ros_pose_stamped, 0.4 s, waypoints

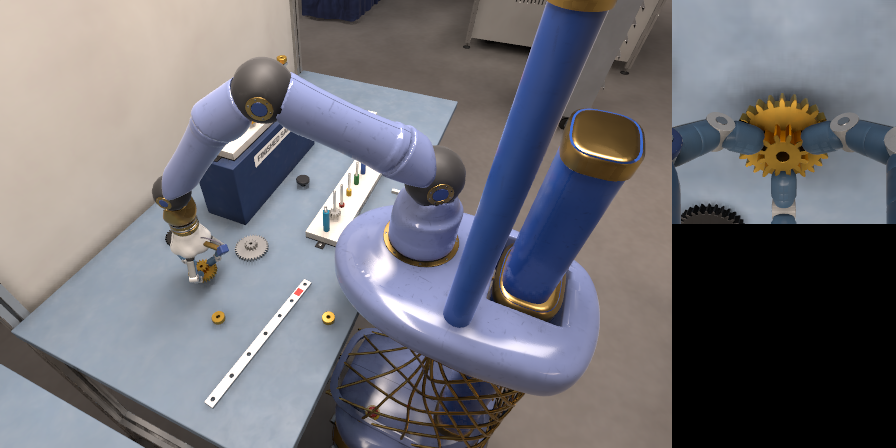R 530 205 36, 1 0 -100, 46 89 0, 28, tips 0 -23 132, 19 10 132, -18 10 132. Base. Camera -44 604 822, 32 -62 -71, -89 -45 0
pose: {position: {x: 0.5303, y: 0.2046, z: 0.0363}, orientation: {x: 0.235, y: 0.972, z: 0.001, w: 0.003}}
gripper: {position: 0.0279}
thumb: {thumb_x: 0.0000, thumb_y: -0.0232, thumb_z: 0.1317}
index: {index_x: 0.0194, index_y: 0.0102, index_z: 0.1318}
middle: {middle_x: -0.0180, middle_y: 0.0103, middle_z: 0.1317}
base: {forward: 0.0000, left: 0.0000, turn_left: 0.000}

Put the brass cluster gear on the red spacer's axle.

pose: {position: {x: 0.4927, y: 0.1357, z: 0.0830}, orientation: {x: 0.220, y: 0.976, z: -0.003, w: -0.001}}
gripper: {position: 0.0130}
thumb: {thumb_x: 0.0000, thumb_y: -0.0162, thumb_z: 0.1276}
index: {index_x: 0.0084, index_y: 0.0042, index_z: 0.1248}
middle: {middle_x: -0.0080, middle_y: 0.0044, middle_z: 0.1247}
